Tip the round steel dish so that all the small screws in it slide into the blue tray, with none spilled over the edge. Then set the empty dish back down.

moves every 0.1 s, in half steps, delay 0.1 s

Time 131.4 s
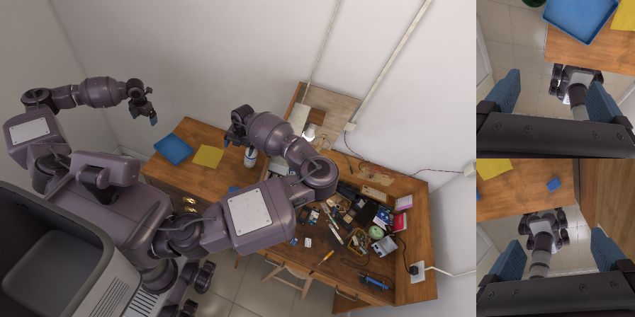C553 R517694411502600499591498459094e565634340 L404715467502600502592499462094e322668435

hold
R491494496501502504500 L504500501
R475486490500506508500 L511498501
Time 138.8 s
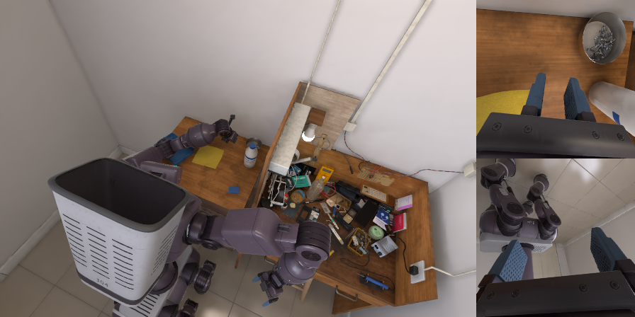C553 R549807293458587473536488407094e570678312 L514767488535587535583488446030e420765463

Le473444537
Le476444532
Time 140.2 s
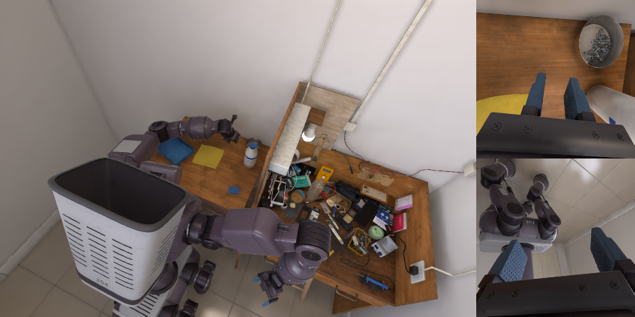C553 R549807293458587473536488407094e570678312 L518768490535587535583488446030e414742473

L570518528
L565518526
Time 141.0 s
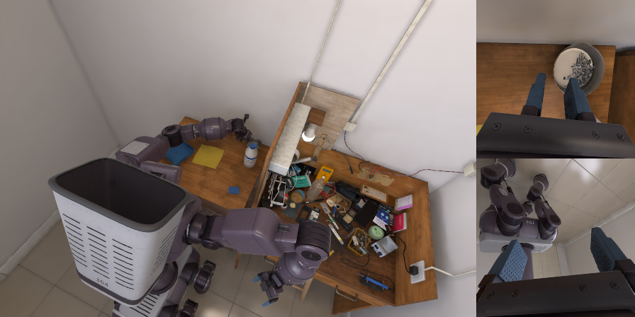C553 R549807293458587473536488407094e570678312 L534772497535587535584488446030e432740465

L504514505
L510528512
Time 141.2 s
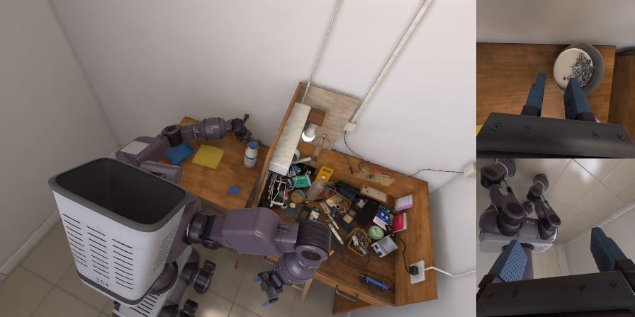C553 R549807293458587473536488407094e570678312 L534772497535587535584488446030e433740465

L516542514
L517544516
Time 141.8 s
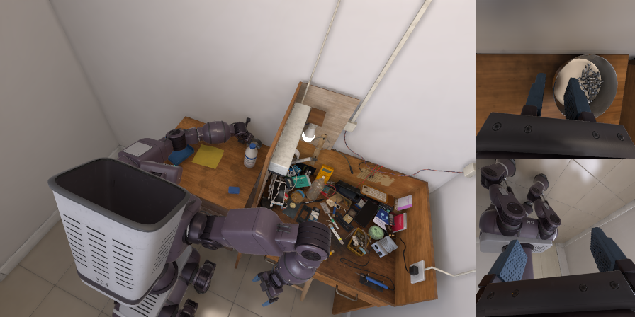C553 R549807293458587473536488407094e570678312 L538783501535587535583488446030e438743461

hold
hold
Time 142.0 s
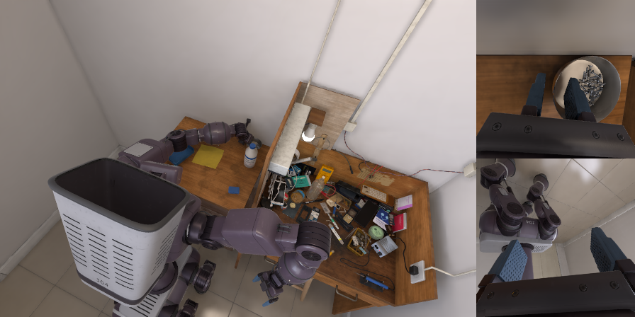C553 R549807293458586473536488407094e570678312 L539785501535587535584488446030e439744460

L500498500500500500470
hold
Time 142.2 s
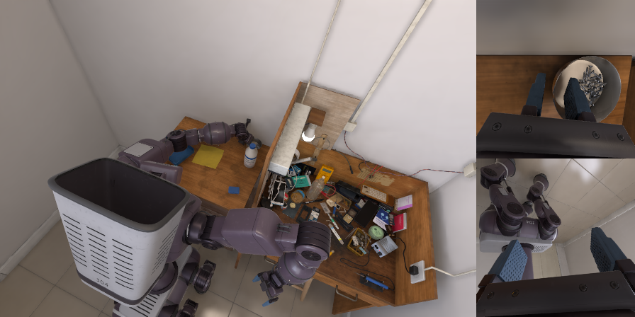C553 R549807293458587473536488407094e570678312 L539785501535587535584488446030e439744460

hold
hold
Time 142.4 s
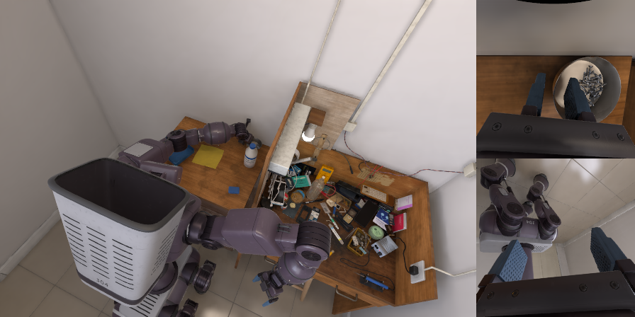C553 R549807293458587473536488407094e570678312 L539784502535587535584488446029e439744460

hold
hold
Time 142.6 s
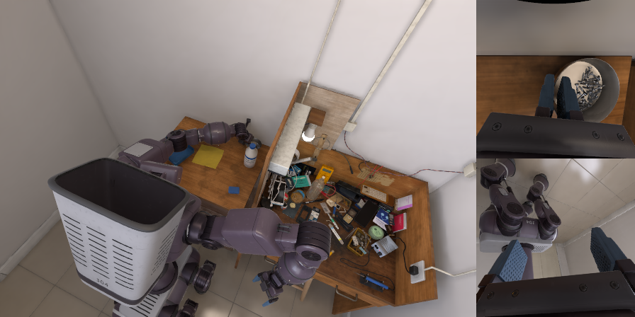C553 R549807293458587473536488407094e570678312 L539784501535587535584488446009e439744460

hold
L498492499
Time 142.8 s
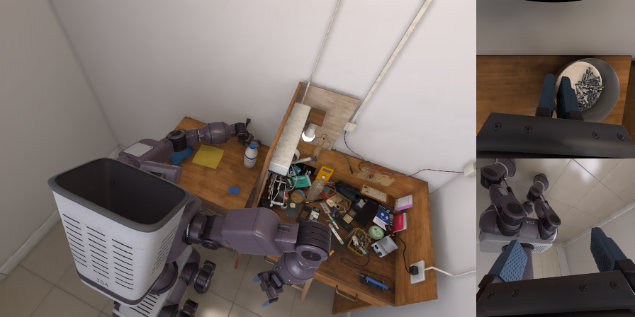C553 R549807293458587473536488407094e570678312 L539784501535587535584488446009e439744460

L495482497
L493464496
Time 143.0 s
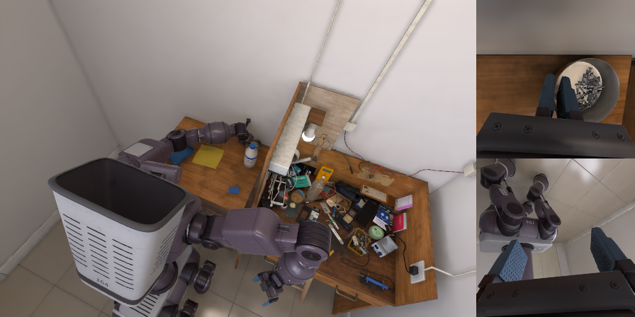C553 R549807293458586473536488407094e570679312 L538784501535587535584489446009e439744460

L490454494
L490450494
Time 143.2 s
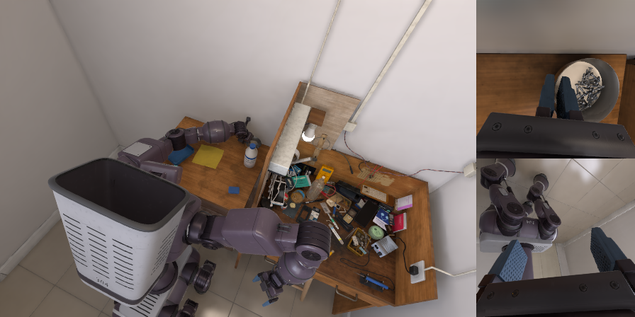C553 R549807293458587473536488407094e570678312 L538780501535587535584489446009e437743462

L493458496
L496474499
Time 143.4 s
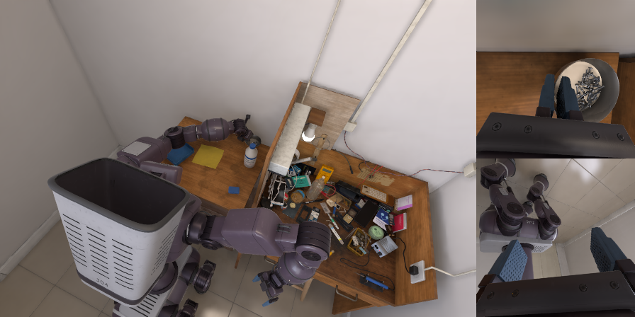C553 R549807293458587473536488407094e570678312 L537775500535587535583489446009e436741463

hold
hold
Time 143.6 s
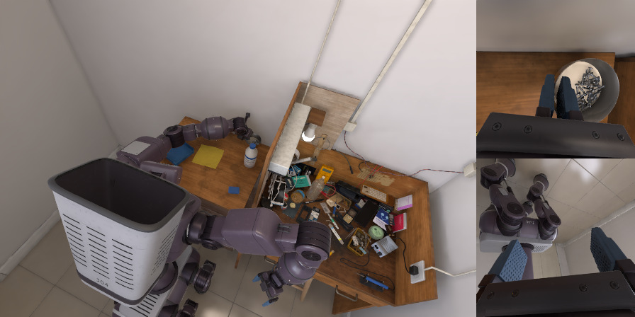C553 R549807293458587473536488407094e570678312 L536773500535587535584489446009e435739464

hold
hold
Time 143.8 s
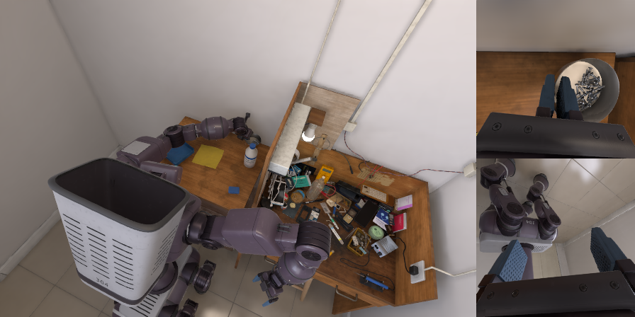C553 R549807293458586473536488407094e570679312 L536773500535587535584489446008e435739464

hold
L489498499500496500500
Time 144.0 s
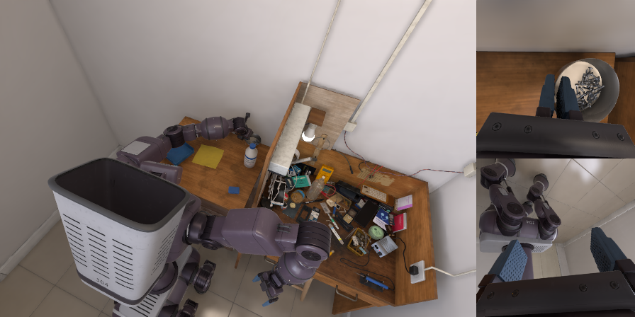C553 R549807293458587473536488407094e570678312 L536773500535587535584489446008e435739464

L473496499500492500500
L441494498497484503500
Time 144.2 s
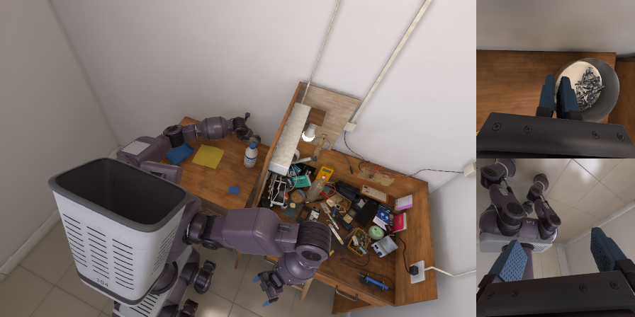C553 R549807293458586473536488407094e570678312 L535772500534587536585489448008e435739464

L414494495493476506500e433502535
L393496488489470511500e423502538
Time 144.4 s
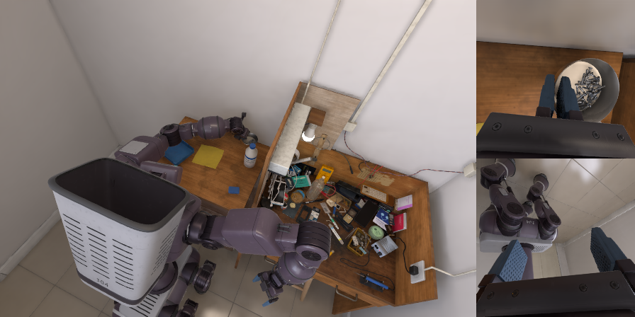C553 R549807293458586473536488407094e570678312 L528772500531588537588489453008e430740466

L385496482487466514500e424502533
L383496474484464517500
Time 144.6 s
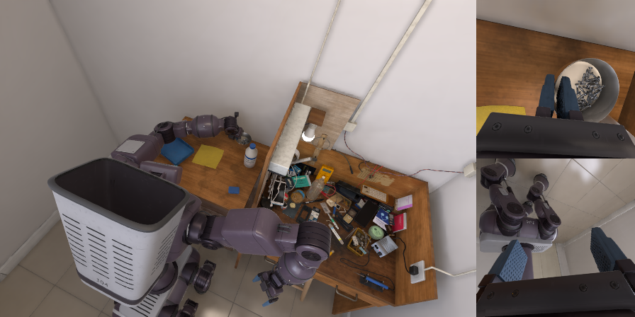C553 R549807293458587473536488407094e570678312 L517771498523590537593491463009e422740470

L384492472481464515500
L385490465479466514500
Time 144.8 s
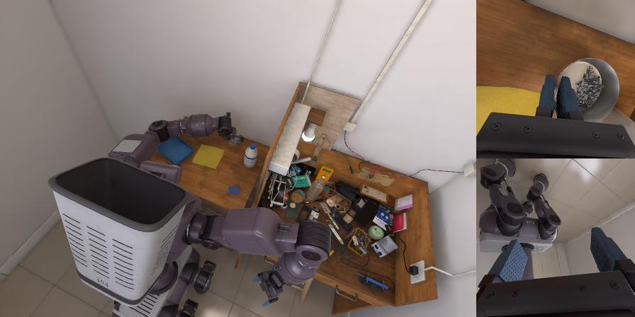C553 R549807293458586473536488407094e570679312 L505771496514593534597495475009e415741473

L384490464479466514500e424492519
L386492461479466514500e417464521
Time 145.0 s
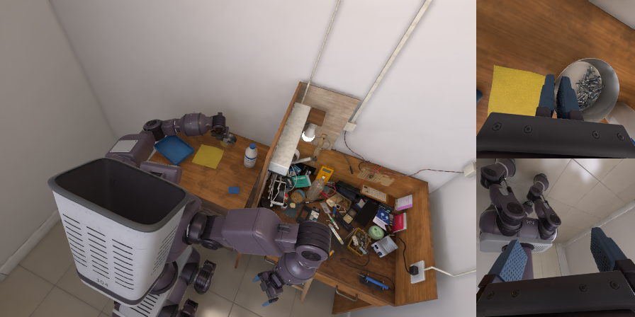C553 R549807293458587473536488407094e570678312 L494770492506596529599498487009e407742475

L389490460478464512500e413440522
L390492456478464510500e409434517
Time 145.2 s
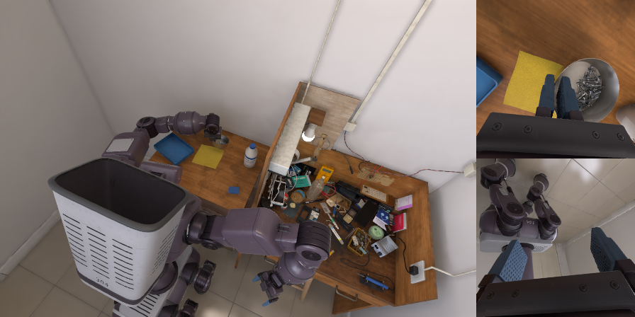C553 R549807293458586473536488407094e570678312 L482769489498597522600502499009e399739477

L392492455475464509500e409446509
L394490455475464507500e409470500
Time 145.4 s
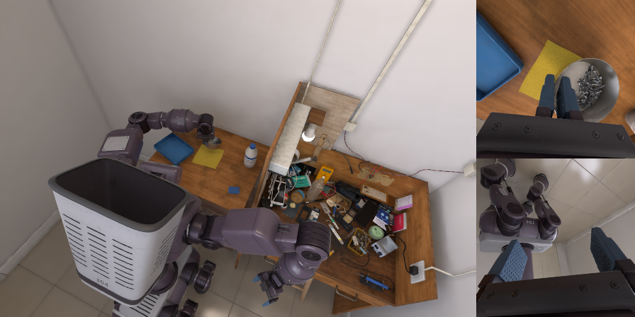C553 R549807293458586473536488407094e570679312 L471769484493599515599506511009e390733479

L396490454474464505500e407490495
L397492456474466505500e404498489
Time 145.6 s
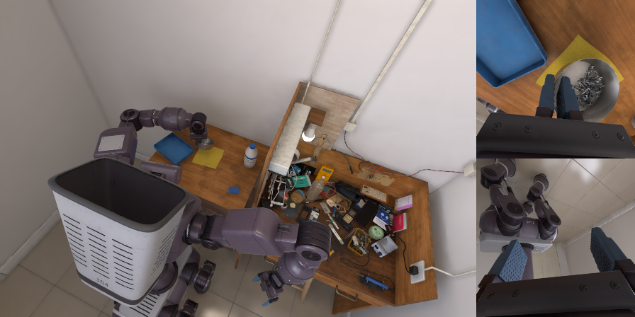C553 R549807293458587473536488407094e570678312 L460768480490599505597509523009e380729479

L399494457476466503500e400496484
L403492456475464501500
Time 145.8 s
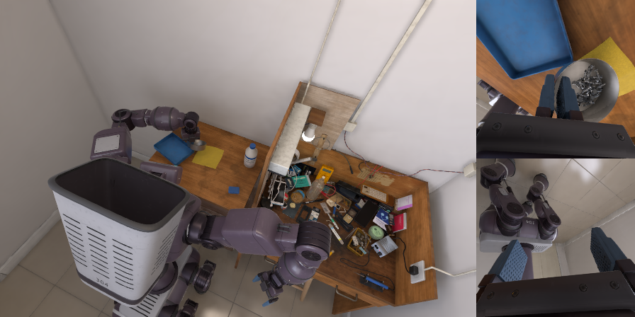C553 R549807293458586473536488407094e570679312 L450767475488599495594513533009e371729478

L405492458475466501500
L415492463471470500500
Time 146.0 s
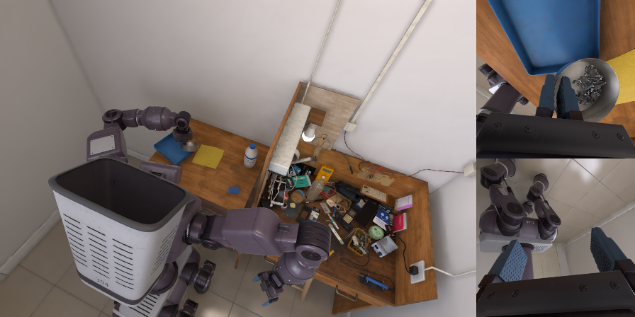C553 R549807293458586473536488407094e570678312 L440767471489598486589516543009e360728476

L425494469468472496500
L442494477465474495500
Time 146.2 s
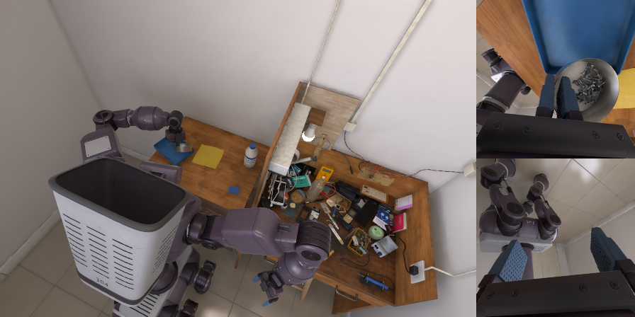C553 R549807293458587473536488407094e570678312 L431766467492596475584520550009e351727473

L454494484465474493500
L471494493466476491500
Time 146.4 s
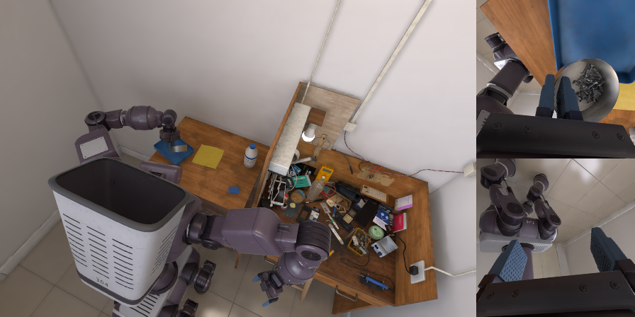C553 R549807293458587473536488407094e570678312 L426766465496593463580525554009e343727469

L484496500468476490500
L495498505468476488500
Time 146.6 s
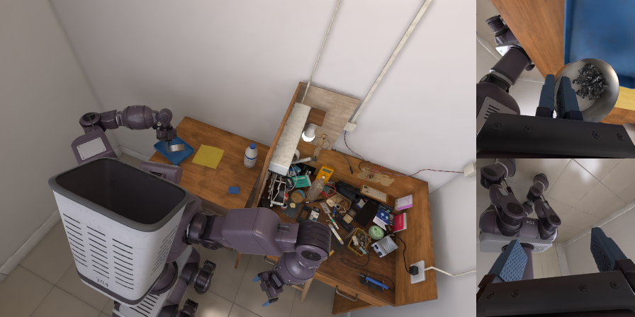C553 R549807293458587473536488407094e570678312 L423765464503588452576529558008e337726467

L502500508468476488500
L505502509469476486500
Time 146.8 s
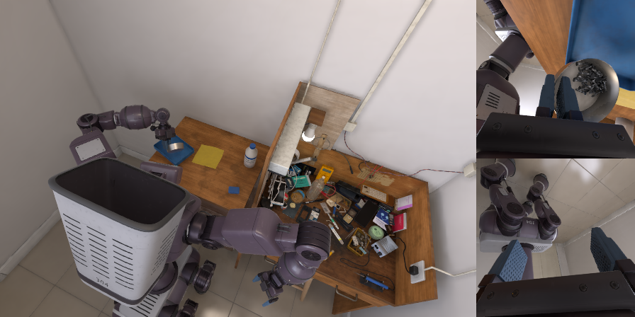C553 R549807293458586473536488407094e570678312 L423765465511581443572533561008e335727465

L505504509469478486500
L501504510470478483500
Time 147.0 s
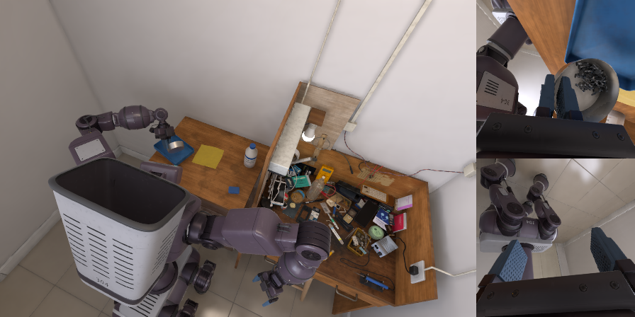C553 R549807293458586473536488407094e570678312 L423766465520574436569536563008e333728464

L499502511470478481500
L495502512470480481500
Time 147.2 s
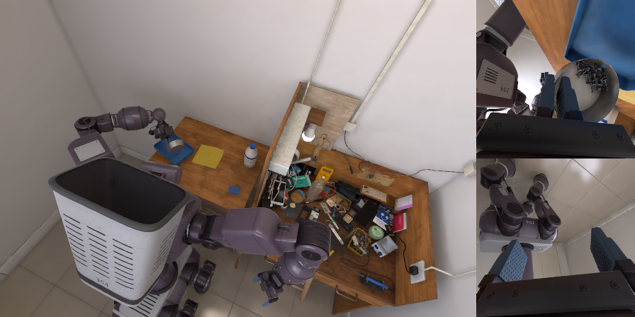C553 R549807293458586473536488407094e570678312 L423766466529565430566539564008e331730462

L493502512470484481500
L491502513472490481500
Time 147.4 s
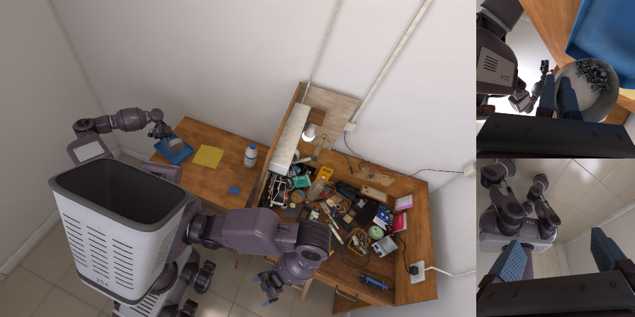C553 R549807293458587473536488407094e570678312 L423767467538555426565541564008e329732461

L491500513474496480500
L491500511476500482500
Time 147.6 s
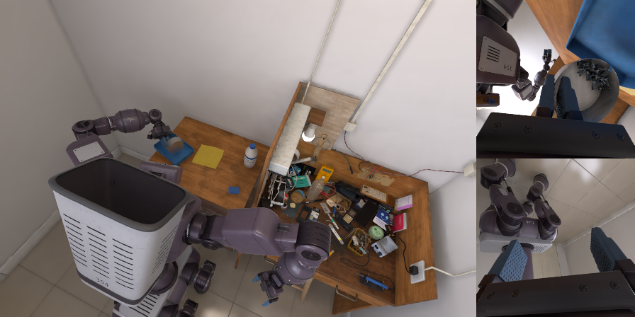C553 R549807293458587473536488407094e570678312 L422767469544545422566543562008e328734460

L492498510479500483500
L494498510482500486500
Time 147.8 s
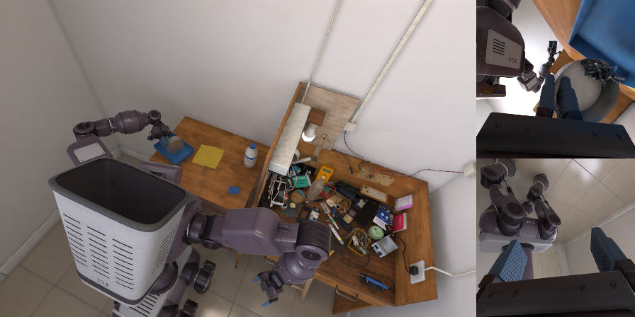C553 R549807293458586473536488407094e570678312 L421767470546536419568544558008e328737459

L494498510484500486500
L494498510484500488500
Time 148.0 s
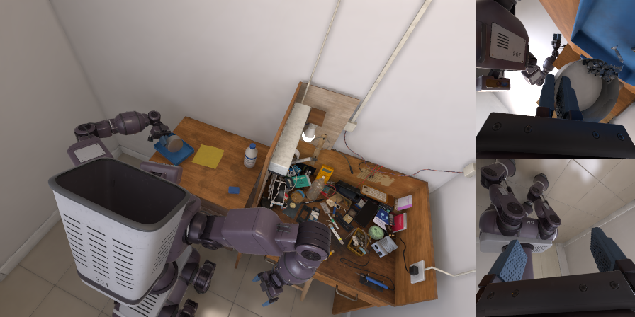C553 R549807293458587473536488407094e570678312 L420766471548528417570544556008e328739459

L494496510482500488500e505536495
L494494510482500488500e504548493
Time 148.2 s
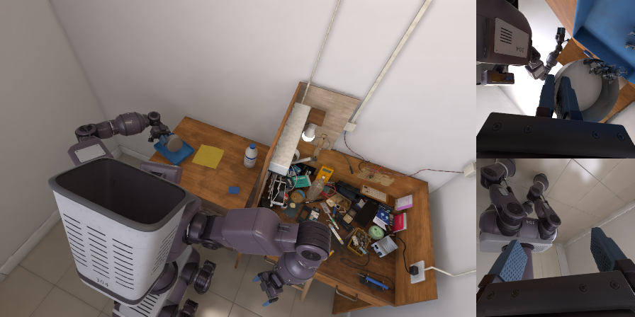C553 R549807293458587473536488407094e570678312 L420766472549521416572544553008e328741459

L494494508484500486500e504550491
L494494510484500486500e504538493
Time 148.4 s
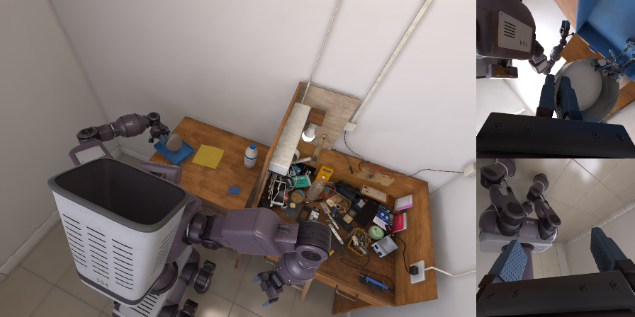C553 R549807293458586473536488407094e570678312 L419765472550514415574544551008e329745458

L494490510482500486500e508538492
L494488508484500488500e508546490
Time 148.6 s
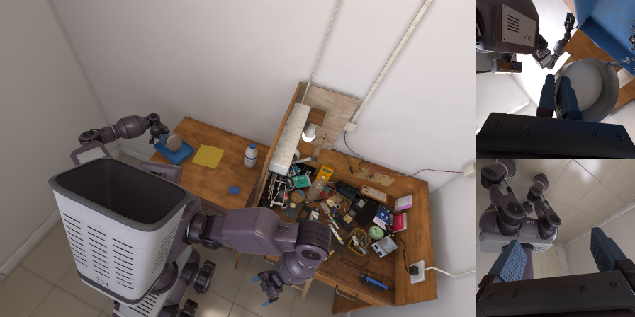C553 R549807293458587473536488407094e570678312 L419765473551506414576543548008e329750457

L495492505487502491500e509550487
L497496505492500494500e506534492
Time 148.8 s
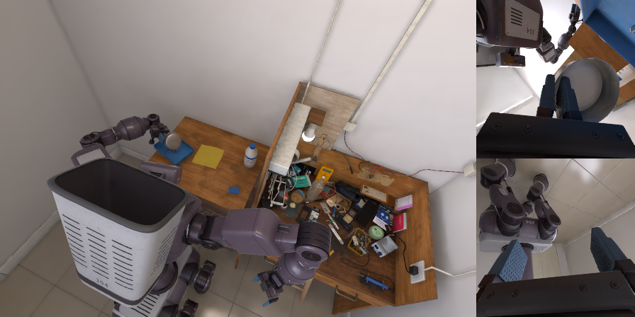C553 R549807293458586473536488407094e570678312 L418763474551500414578542546008e330754456

hold
hold
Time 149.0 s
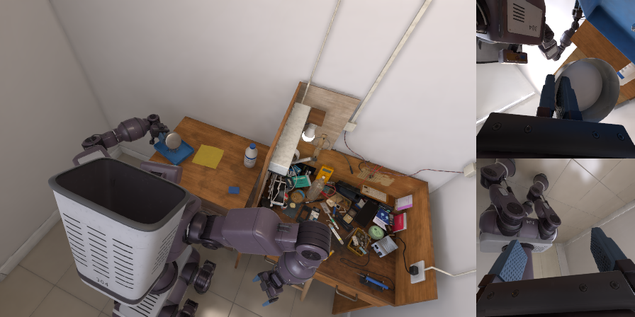C553 R549807293458586473536488407094e570678312 L418763475551497414579542545008e331758455

hold
L500502500
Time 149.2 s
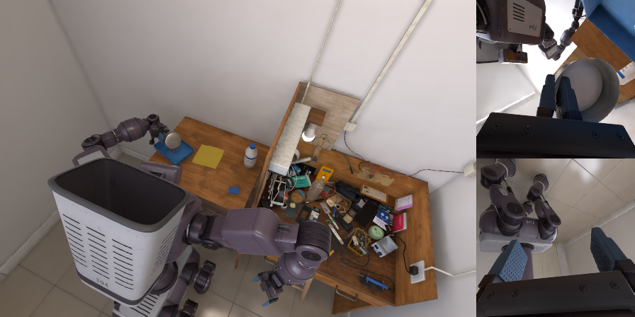C553 R549807293458587473536488407094e570678312 L418763474551497414579542545008e330758455

hold
hold
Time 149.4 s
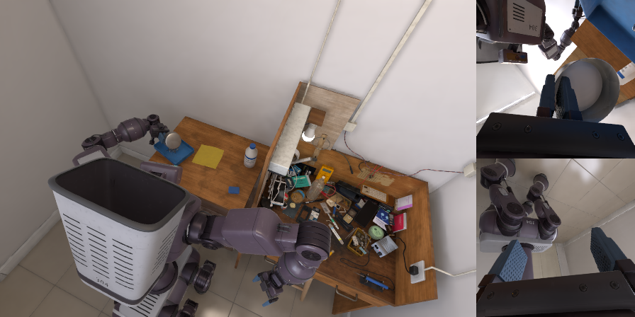C553 R549807293458586473536488407094e570678312 L418763474551497414579542545008e330758455

hold
L501504498505502505500
L503506495511504509500
